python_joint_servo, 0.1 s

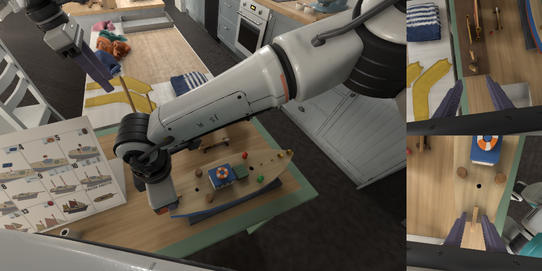R joints 108 -17 -112 96 -74 63 -16, 284 125 120, 1 -2 -100, -86 -52 0, 36. L joints 87 58 -68 74 94 -97 -41, 547 377 277, 13 -23 -96, -86 -51 0, 56. Torso joints 409. Base. Head 9 51. Camera 145 13 572, 62 10 -77, 16 -99 0
right.servo_j([1.881, -0.293, -1.963, 1.668, -1.296, 1.099, -0.282])
right.gripper.move(0.036)
left.servo_j([1.525, 1.004, -1.185, 1.295, 1.638, -1.700, -0.720])
left.gripper.move(0.056)
torso.move(0.409)
base.move(0.000, 0.000, 0.000)
head.move(0.164, 0.885)

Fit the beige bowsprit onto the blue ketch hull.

right.servo_j([1.914, -0.271, -1.922, 1.681, -1.267, 1.133, -0.292])
left.servo_j([1.525, 1.004, -1.185, 1.296, 1.638, -1.700, -0.720])
